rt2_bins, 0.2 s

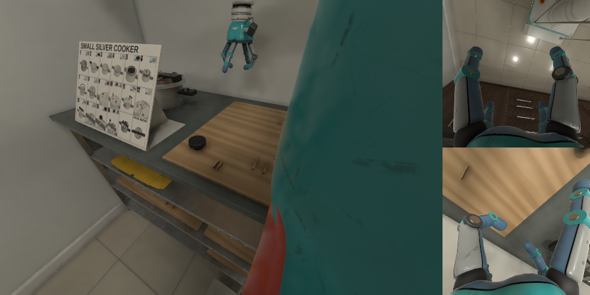R 358 -602 191, 0 0 -100, 100 0 0, 41, tips 0 -28 111, 96 0 109, 0 27 111, -94 0 110. L 302 298 149, 0 0 -100, -50 -87 0, 126, tips 0 73 123, 73 0 123, 0 -73 123, -73 0 123. Base. Head -60 38. Camera 120 -75 292, 39 -68 -62, -87 -50 0

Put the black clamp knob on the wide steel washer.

0 128 128 128 128 128 128 171 128 128 128 128 128 128 128 128 128 128 128 128 128 128 128 128 128 128 0 128 128 128 128 128 128 128 128 128 128 128 128 128 128 128 128 128
